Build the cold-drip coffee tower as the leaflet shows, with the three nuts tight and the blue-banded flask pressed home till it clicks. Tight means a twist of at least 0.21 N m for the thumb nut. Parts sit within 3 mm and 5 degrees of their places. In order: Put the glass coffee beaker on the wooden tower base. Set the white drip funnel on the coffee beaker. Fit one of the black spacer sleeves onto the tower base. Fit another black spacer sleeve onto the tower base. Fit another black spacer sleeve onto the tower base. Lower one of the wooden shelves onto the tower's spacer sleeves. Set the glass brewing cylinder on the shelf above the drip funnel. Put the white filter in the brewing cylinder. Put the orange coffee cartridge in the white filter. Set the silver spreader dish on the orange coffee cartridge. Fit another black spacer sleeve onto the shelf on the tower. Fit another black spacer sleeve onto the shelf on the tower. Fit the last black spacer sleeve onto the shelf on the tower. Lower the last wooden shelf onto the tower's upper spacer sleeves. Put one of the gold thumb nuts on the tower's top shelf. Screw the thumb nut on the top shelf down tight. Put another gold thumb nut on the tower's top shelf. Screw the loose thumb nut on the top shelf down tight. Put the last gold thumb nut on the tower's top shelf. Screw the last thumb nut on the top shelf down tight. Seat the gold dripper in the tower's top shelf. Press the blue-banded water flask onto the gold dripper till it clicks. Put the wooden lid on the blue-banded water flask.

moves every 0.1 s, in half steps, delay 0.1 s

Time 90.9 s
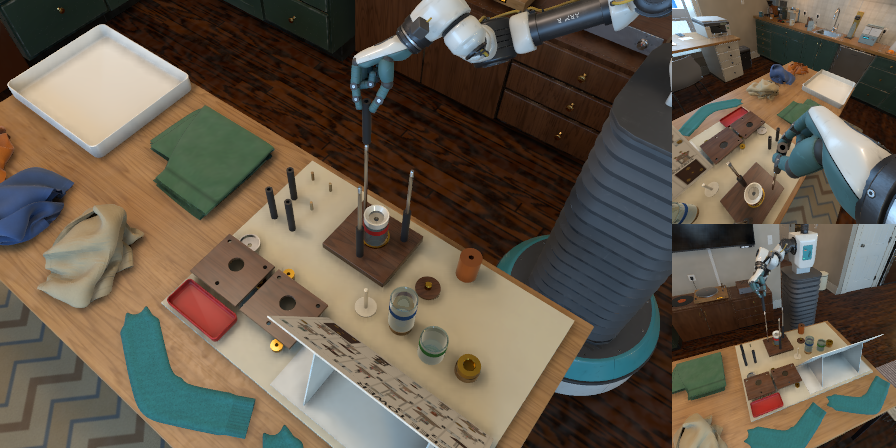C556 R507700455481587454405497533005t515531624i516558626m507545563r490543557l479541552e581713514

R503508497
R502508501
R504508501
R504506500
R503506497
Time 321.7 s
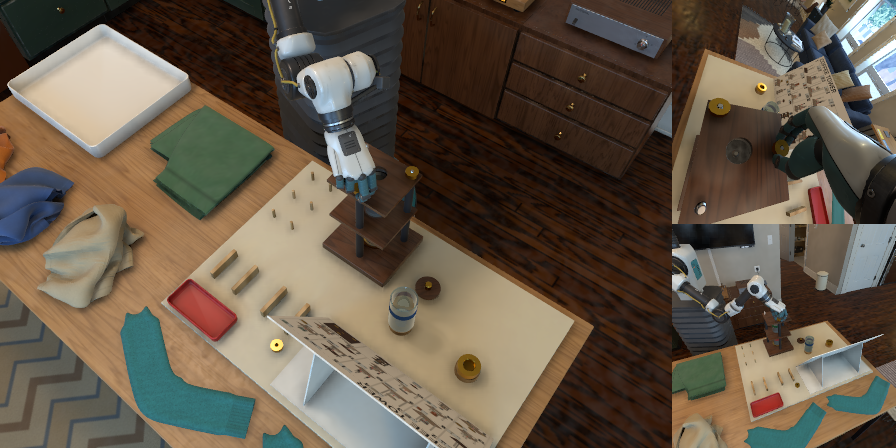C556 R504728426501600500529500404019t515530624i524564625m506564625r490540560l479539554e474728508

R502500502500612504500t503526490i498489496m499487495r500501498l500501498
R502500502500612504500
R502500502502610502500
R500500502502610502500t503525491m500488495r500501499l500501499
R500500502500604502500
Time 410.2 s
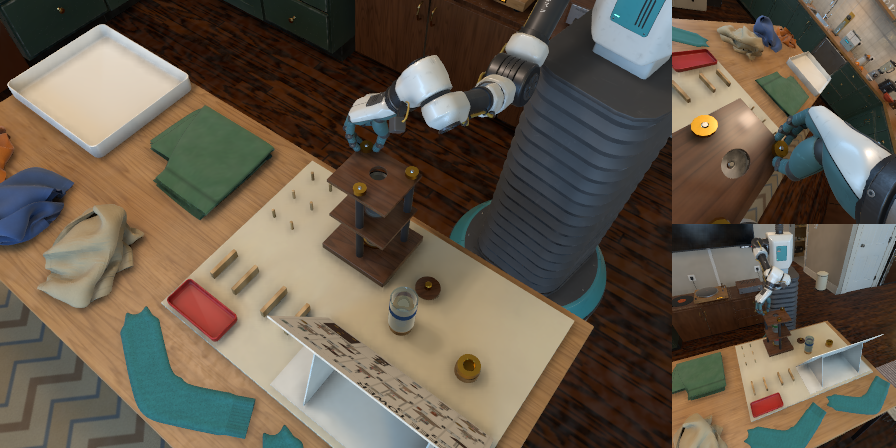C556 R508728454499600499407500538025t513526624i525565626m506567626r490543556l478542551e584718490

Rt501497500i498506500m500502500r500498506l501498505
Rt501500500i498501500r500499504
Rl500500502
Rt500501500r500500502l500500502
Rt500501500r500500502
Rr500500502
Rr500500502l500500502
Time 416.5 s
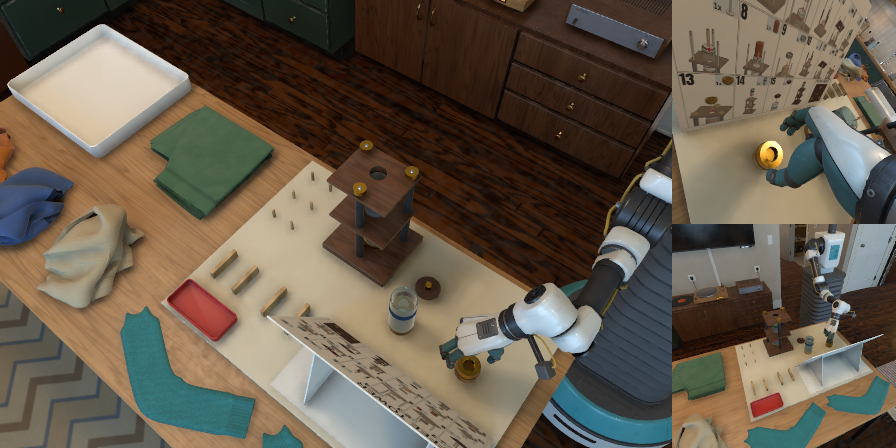C556 R558781356501600501400501499066t515506624i524587626m507587626r490541566l479539560e643736410

R502496501
hold
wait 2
R504494500
R506492500
R508490501
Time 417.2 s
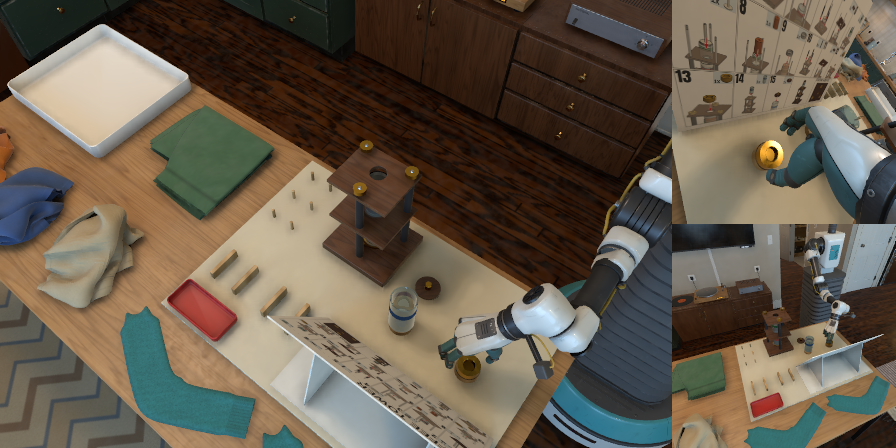C556 R558781356500600500400500499066t515506624i524587626m507587626r490541566l479539560e642736410

hold
hold
hold
R504514500
R504530500
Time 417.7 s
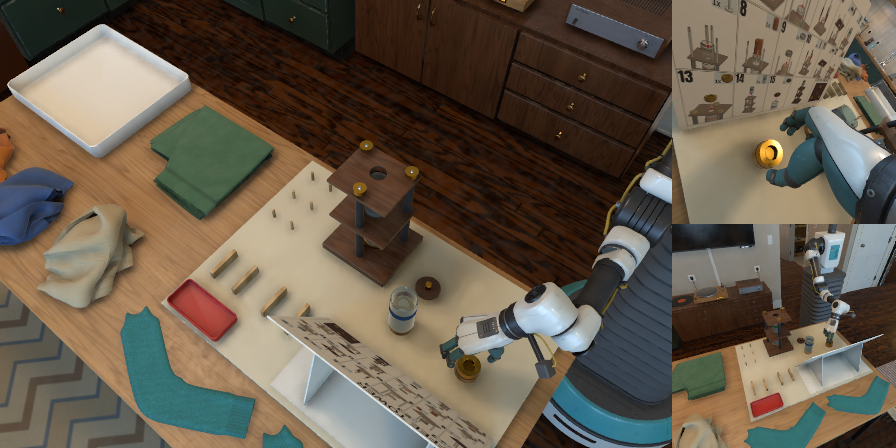C556 R558780356500600500400500499066t515506624i524587626m507587626r490541566l479539560e643736411

R504538500
R502532501
R502518501
hold
hold
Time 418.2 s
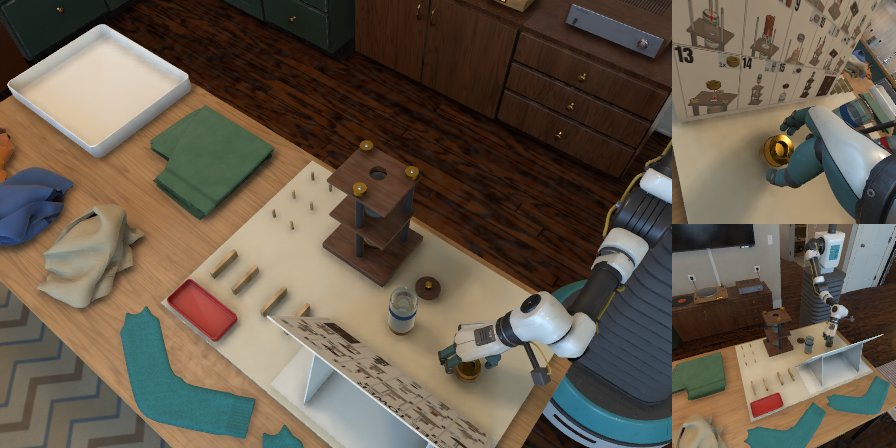C556 R558789356500600500400500499066t515506624i524587626m507587626r490541566l479539560e643736411

Rt500506500i500496500m500495500
hold
Rm500495500
R503498499t500504500i500496500m500495500
Rt500504500i500495500m500495500
Rt500504500m500495500
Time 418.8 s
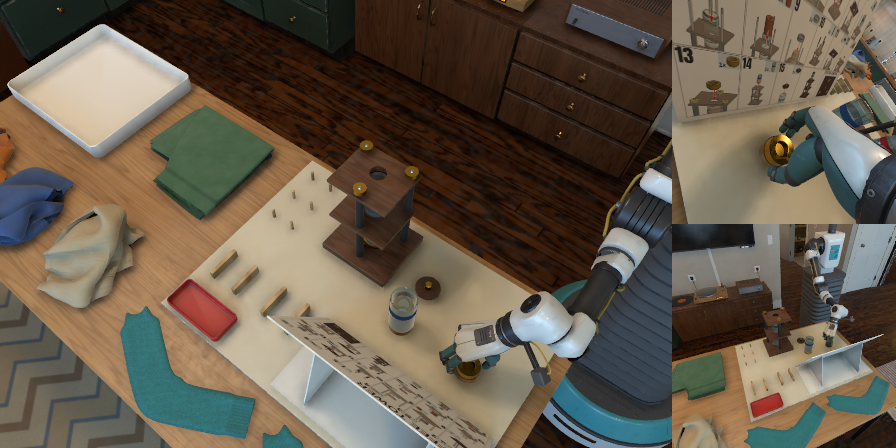C556 R558789356500600500400500499055t515512624i524582626m506581626r490541566l479539560e643736411

Rt500504500i500495500m500494500
Rt500504500i500495500m500494500
Rt500504500i500494500m500494500
Rt500499500i500494500m500499500
Rt500501500i500498500m500498499
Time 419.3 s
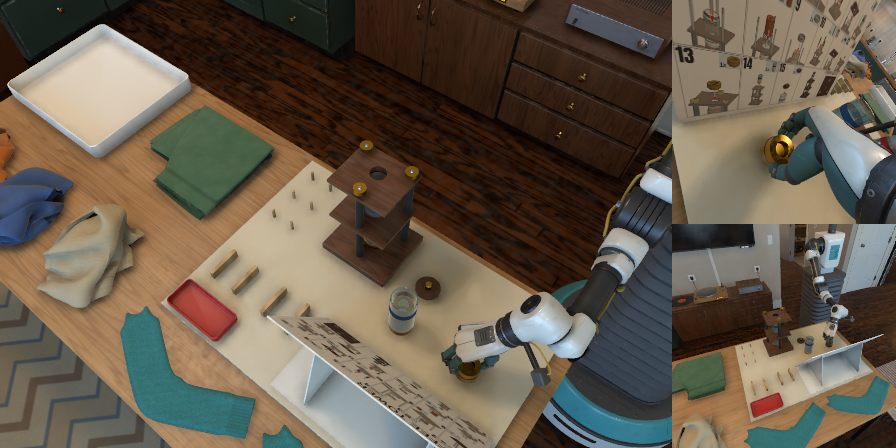C556 R558789356500600500400500499043t515516625i524574626m506574626r490541566l479539560e643736410

Rt501510499i500496499m500495498r500500499l500500499
Rt501519497i499494498m500492497r500500497l500500497
Rt502523495i499491498m500490497
Rr500500497
Ri499489498m499489497r500500497l501501497
hold
R502490501r500500497
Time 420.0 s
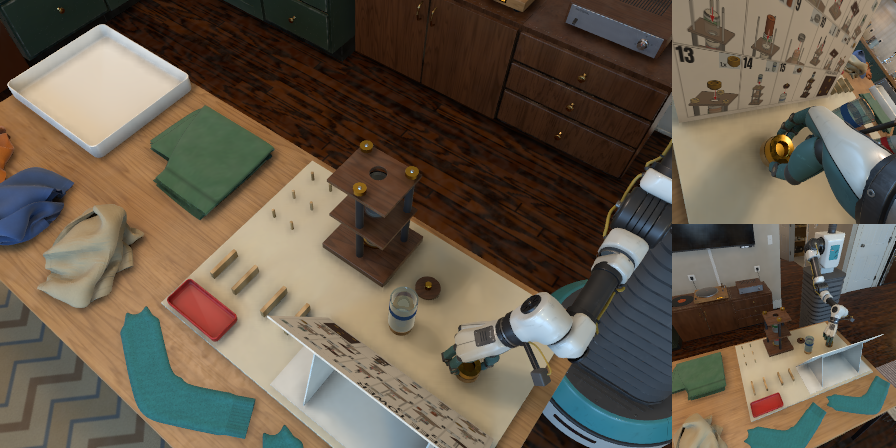C556 R559789356500600500400500499040t515518624i524573625m506573625r490540561l479540555e643736410

R501468503t501518497i499491499m500490498r500501497l500500498
R496442505t500515497i499492498m500492498l500500498
R481426521502504501500r500501497l500500498
R466420538506508502500t500516497l500501498
R457418550506510502500t501519496i498491498m500491497r500501498
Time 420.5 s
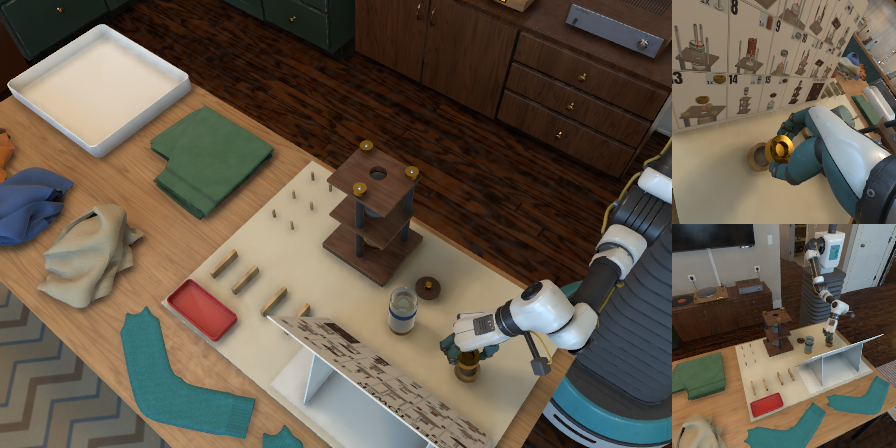C556 R556778359500600501400500501041t515517624i524573625m506573626r490541557l479540552e642736411

R453412554504512501500t501521496m500490497l500501499
R456410558504512501500t502522496i498490499m500489497r499501499l500501499
R461410560502510501500i499490498r499501499
R466408564500510500500
R467406569499510502500
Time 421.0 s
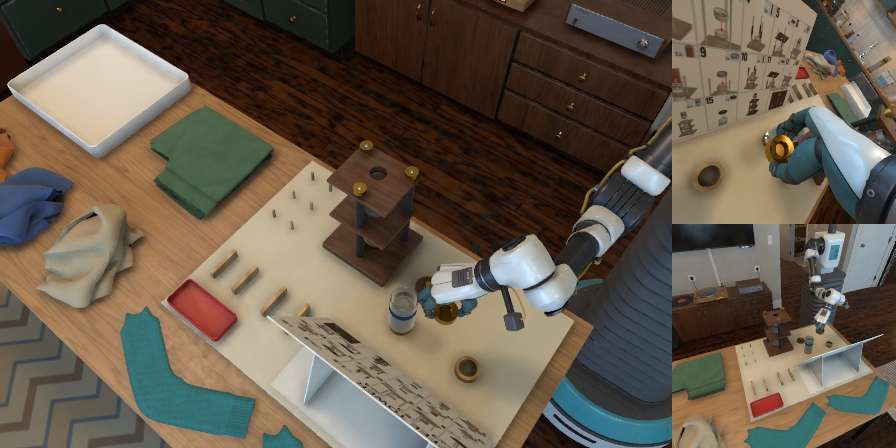C556 R544756374499600504401499510040t515518624i524573626m506573626r490543556l478542550e631732416

R468406569499510502500
R470408570499510502500
R471412573497510501500
R471416574497510501500
R469422578497510501500
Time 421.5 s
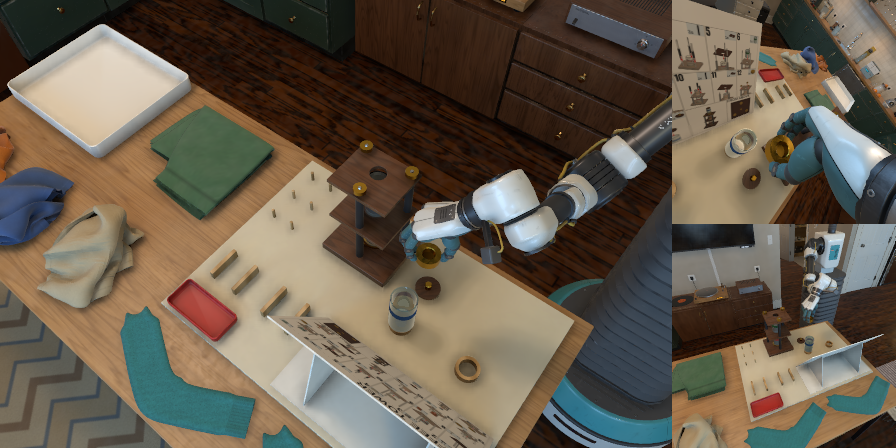C556 R535733393498600502402498520040t515518624i524573625m506573626r490543555l478542550e619726425

R467432584497510501500
R463444589499514502500
R459452593499516502500t500521495m501489497
R456466596498518499500
R452478601499522497500
